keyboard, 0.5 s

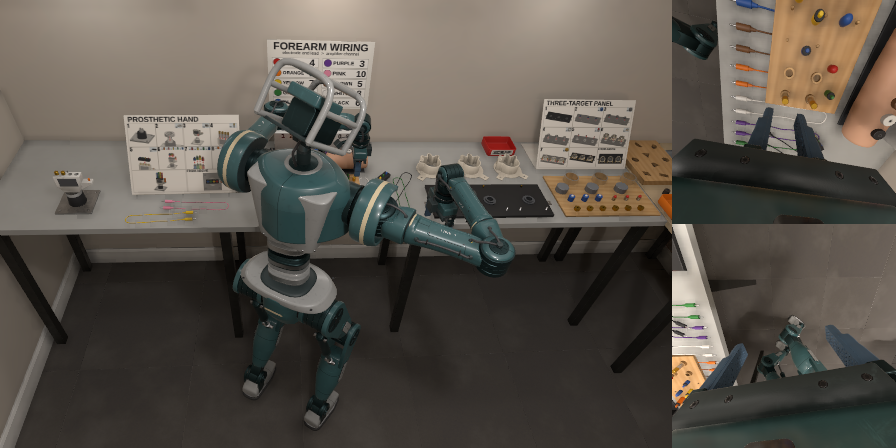R 390 1098 1116, 0 100 0, 29 0 -96, 110. L 153 1174 1473, 0 100 0, -4 0 100, 30. Base. Camera 2120, 4 71 71, 100 -6 0

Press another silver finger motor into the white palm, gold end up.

B 4 -6 0.0
